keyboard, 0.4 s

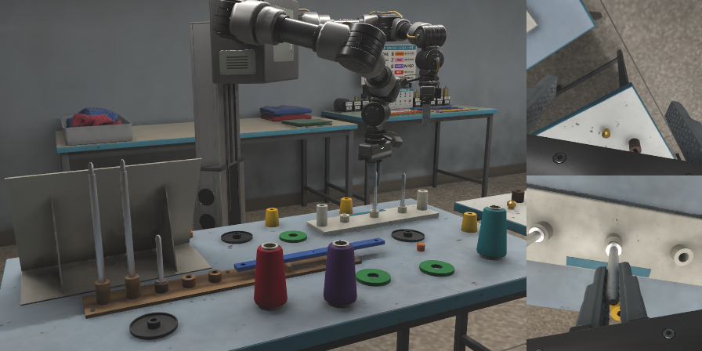R 328 360 1467, 0 100 0, -70 0 -71, 11. L 570 212 1763, 0 100 0, 35 0 94, 110. Camera 485, 0 22 98, 100 2 0

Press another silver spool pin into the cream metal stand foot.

R> f6 x11
